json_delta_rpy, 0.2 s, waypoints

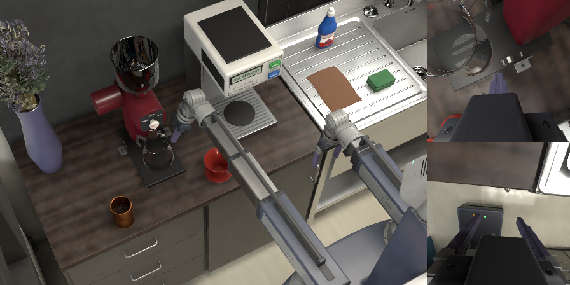R 465 -170 31, 0 0 -100, 0 -100 0, 80. L 791 272 44, 13 30 -94, 94 -35 2, 0. Camera -374 741 1856, 49 -27 -83, -47 -88 1

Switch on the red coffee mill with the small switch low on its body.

{"right": {"position": {"x": -0.3, "y": -0.2, "z": 0.3}}, "left": {"position": {"x": 28.3, "y": 23.5, "z": 0.0}, "rotation": {"roll": -0.1, "pitch": 0.8, "yaw": 1.0}}}
